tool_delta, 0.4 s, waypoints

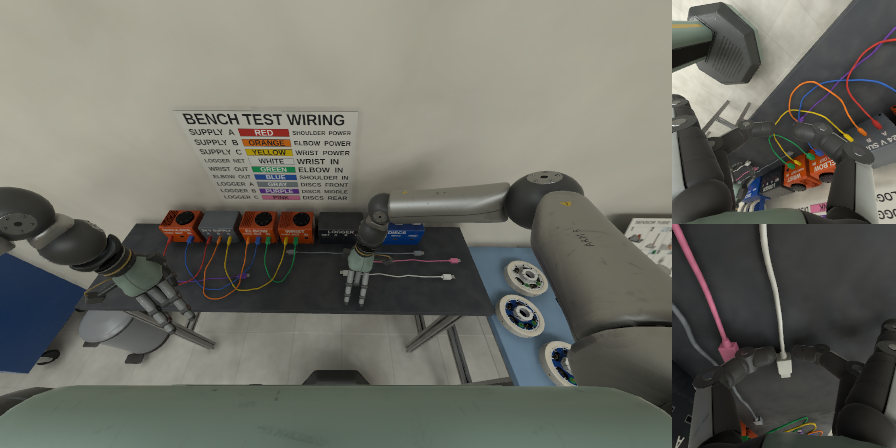R 58 700 344, -17 98 -5, -4 -6 -100, 16, tips 0 -18 129, 23 102 130, 0 16 131, -23 102 130. L -397 541 224, 18 98 5, -57 6 82, 16, tips 0 18 129, 23 -102 130, 0 -16 130, -23 -103 129. Base. Head 0 51. Camera 702, 0 78 63, 100 0 0

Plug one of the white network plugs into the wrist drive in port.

R500501502500500500498t500501501i500500499m500498500r500501499 L500500500500500500499t500501500i500499499m500500500r500500500 E500499
